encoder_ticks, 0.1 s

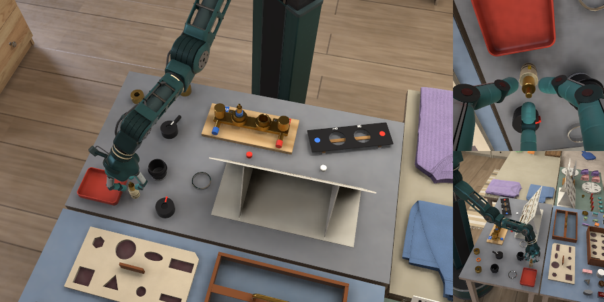R joints -22 51 43 -19 -58 -150, 658 206 80, 0 0 -100, -100 5 0, 29, tips 0 -23 152, 20 11 152, -20 11 152. Torso joints 702. Base. Camera 807 928 1321, -30 -43 -85, -79 61 -3
1792,2624,2542,1833,1384,341,29,0,-23,152,20,11,152,-20,11,152,702,0,0,2048

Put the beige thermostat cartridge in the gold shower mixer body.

1792,2625,2524,1829,1400,348,29,0,-22,152,19,11,152,-20,12,152,702,0,0,2048
